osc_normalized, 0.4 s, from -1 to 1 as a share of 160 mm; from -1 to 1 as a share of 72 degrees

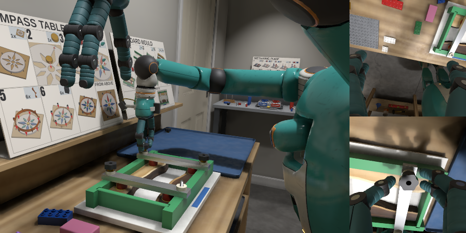R 551 -103 963, 0 0 -100, 4 -100 0, 39, tips 0 -29 145, 12 27 146, -12 28 147. L 470 337 1199, 0 0 -100, 0 -100 0, 126, tips 0 75 145, 12 -74 147, -12 -74 147. Base. Camera 298 702 1218, 19 -96 -19, -98 -20 5

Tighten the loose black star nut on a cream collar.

[-0.001, -0.008, -0.005, -0.001, 0.000, 0.602, 0.39, 0.000, 0.000, 0.000, 0.000, 0.000, 0.000, 0.000, 0.000, 0.000, 0.000, 0.000, 0.000, 0.000, 0.000, 0.000, -1.00, 0.000, 0.000, 0.000, 0.000, 0.000, 0.000, 0.000, 0.000, 0.000, 0.000, 0.000, 0.000]
